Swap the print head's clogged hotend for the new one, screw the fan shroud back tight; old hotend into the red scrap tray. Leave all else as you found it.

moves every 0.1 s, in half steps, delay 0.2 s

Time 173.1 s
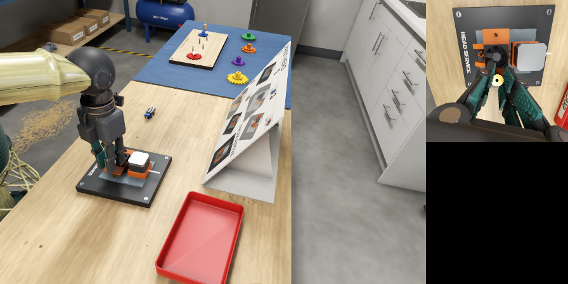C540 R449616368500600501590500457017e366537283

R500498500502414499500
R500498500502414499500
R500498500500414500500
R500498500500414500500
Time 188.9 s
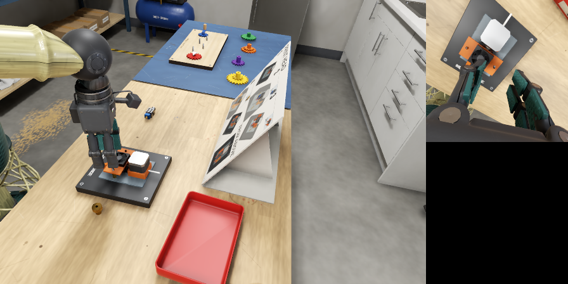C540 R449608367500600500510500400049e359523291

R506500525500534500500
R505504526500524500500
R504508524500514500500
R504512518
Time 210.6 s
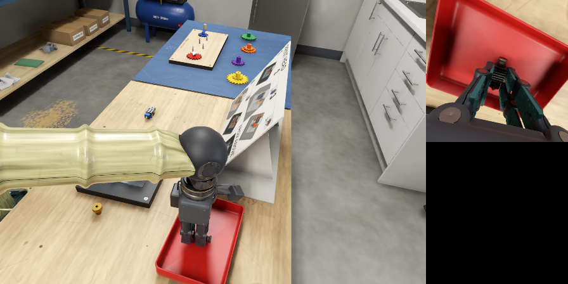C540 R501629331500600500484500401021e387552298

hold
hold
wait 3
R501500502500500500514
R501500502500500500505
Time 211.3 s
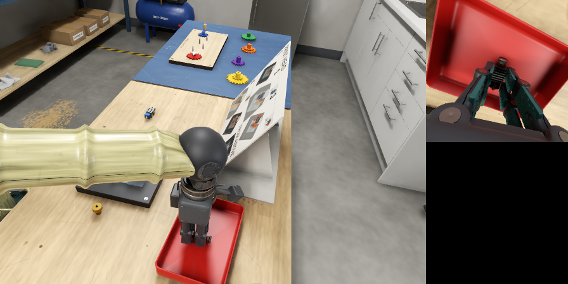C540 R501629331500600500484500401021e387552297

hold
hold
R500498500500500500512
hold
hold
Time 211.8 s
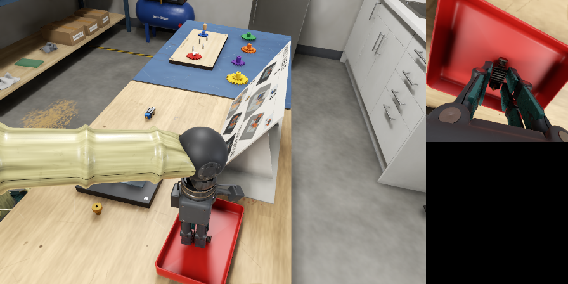C540 R501629331500600500484500401026e387552298

hold
hold
hold
R500490500
R498476501
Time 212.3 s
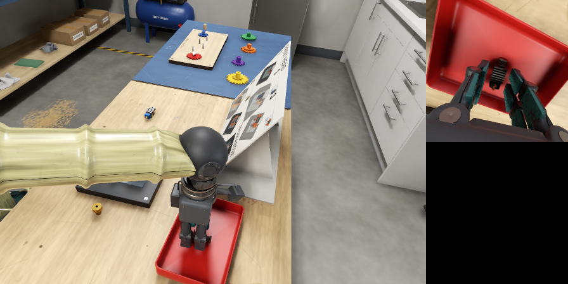C540 R501629331500600500484500401038e387552298

R498462501
R498454501
R497446503500496500500
R495440510500490500500
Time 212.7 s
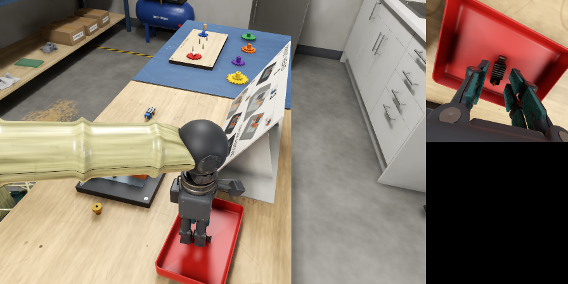C540 R501624331500600500483500401038e386550298

R485434524498482501500
R476438542498474501500
R465456565500468500500
R455476579500466500500
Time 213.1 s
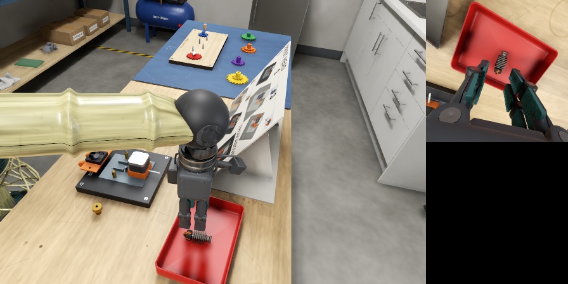C540 R499611334500600500491500400038e384545300

R450488584500464500500
R450490589501464502500
R452494588501464502500
R455498587501464502500
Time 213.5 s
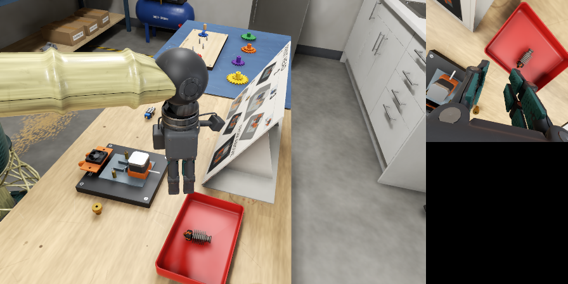C540 R490605350501600499517499401038e380538301

R456498589501466502500
R457500592501466502500e503486527
R460502594500464500500
R461504596502464499500
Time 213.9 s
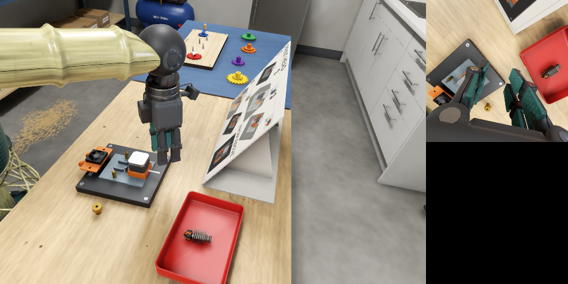C540 R480604370501600499543499410038e380535304

R462506593503466501500
R464508594501466502500
R467508598501464502500
R469510597501464502500
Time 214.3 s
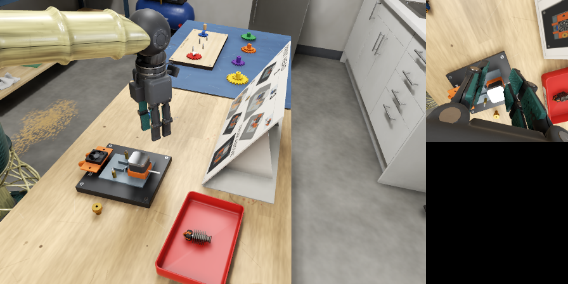C540 R472604390501600500566499425038e382533311

R473510596500466500500
R476512597500466500500
R476510597500464500500
R476510597502466499500
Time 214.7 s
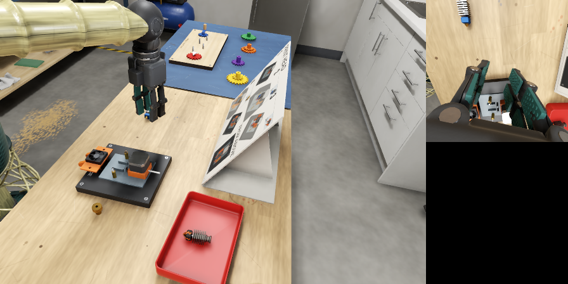C540 R465606412500600499584499445038e387535322

R475514589502472499500
R476520578500478500500
R481534557500488500500
R489544537e513514527
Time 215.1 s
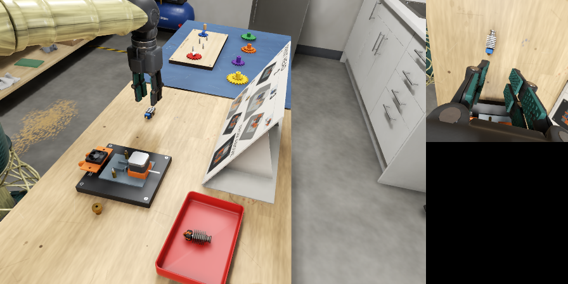C540 R460609433501600499595499468038e393538334

R496546520e511514515
R497544509e510514505
R499536503e508514499
R500526500e506512500
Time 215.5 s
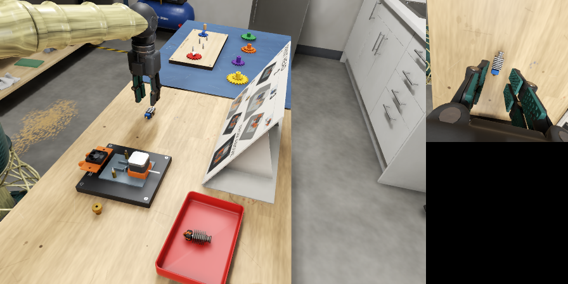C540 R457618443501600499596499473038e396541341

R500514500e502506499
hold
hold
hold
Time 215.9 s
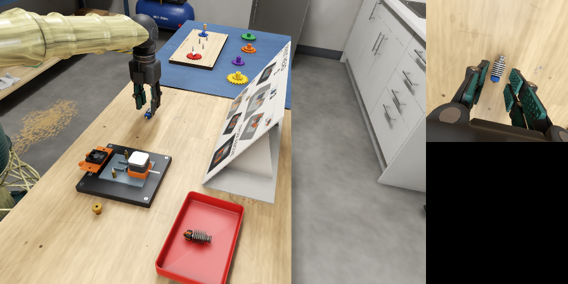C540 R457624443500600499596499473038e397543341

R500502500500500500492
R500506500
R500510500
R500514500501498502500
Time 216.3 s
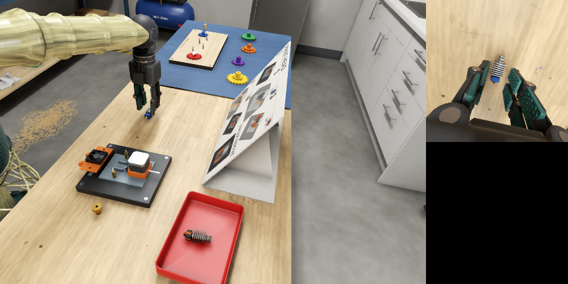C540 R457624443501600499596499473030e397543341

R500514500
R500514500
R498514501
R500514500
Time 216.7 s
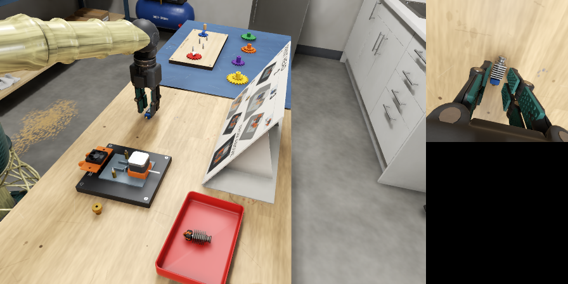C540 R457627443500600500597500474030e398545341

R500512500
R500508500
hold
hold
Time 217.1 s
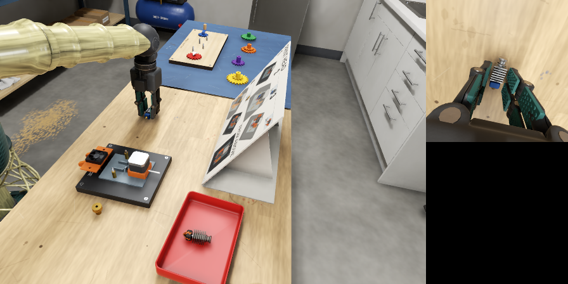C540 R457630443500600500596500474030e399546341

hold
R498500501502500499495
hold
hold
hold
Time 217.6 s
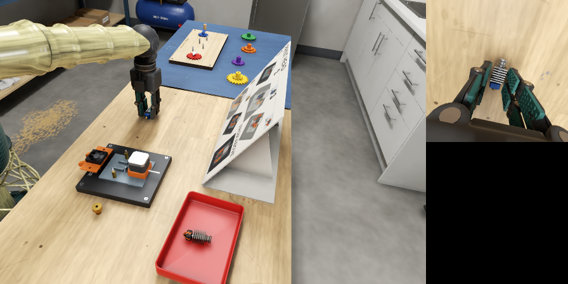C540 R457630443500600500596500474026e399546341

R500500500500500500495
hold
hold
hold
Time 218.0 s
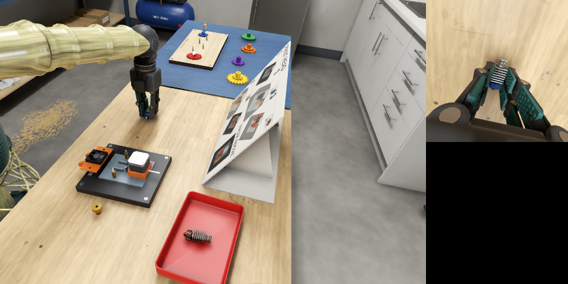C540 R457630443500600501596500474022e399546340

R500500500500500500490
R500500500500500500490
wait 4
R500494500
R500488500
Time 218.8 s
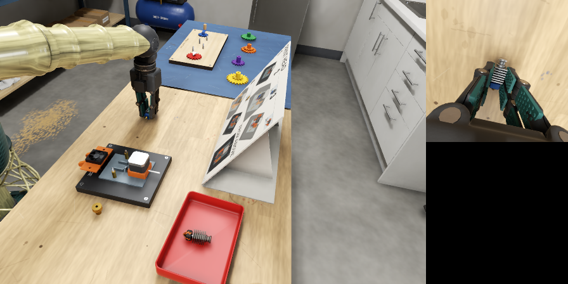C540 R457630443500600501596500474021e399546340

R498482501
R498478501498502501500
R500474500498508501500
R500472500500512500500
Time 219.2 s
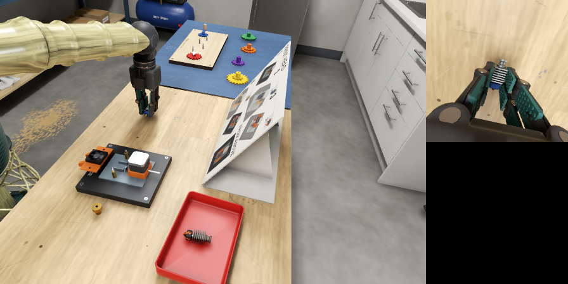C540 R457628443500600500596500474021e399546340

R499466498500518500500
R501460496500524500500
R499458492500528500500
R501458483500530500500
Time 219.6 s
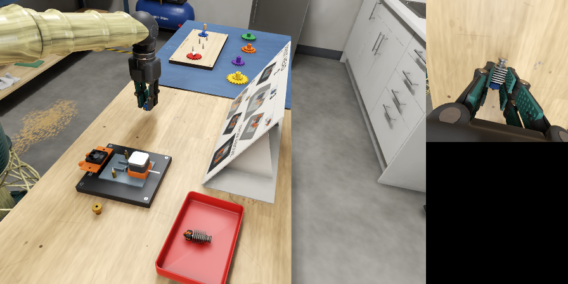C540 R457621443500600500593500463021e397542341

R499458471500532500500e473462484
R495464460500534500500
R492474452500536500500
R492484446500536500500
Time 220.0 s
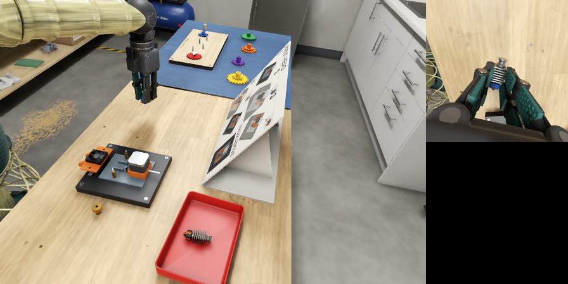C540 R457612438500600500581500442021e392535339

R492490446501536502500
R492496446499536503500
R494500445498536501500
R495500442500536500500
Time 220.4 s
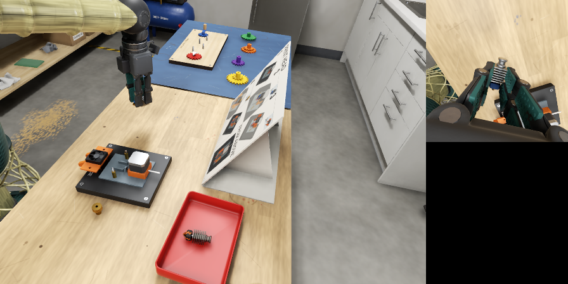C540 R455609426500600501562501421021e386529331

R495498441500536500500
R495496441500536500500
R494498445498536501500e466474475
R492498446498538501500
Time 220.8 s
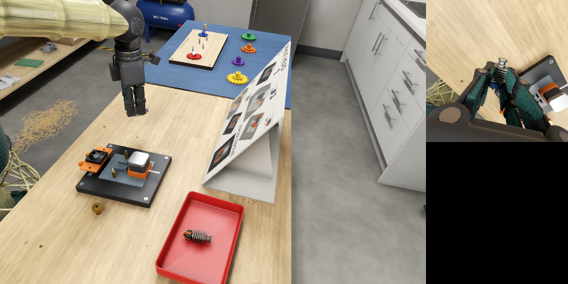C540 R454609413500600501538501407021e380524323

R493498448500538500500
R493498443500536500500
R493496443500536500500
R492496446500536500500
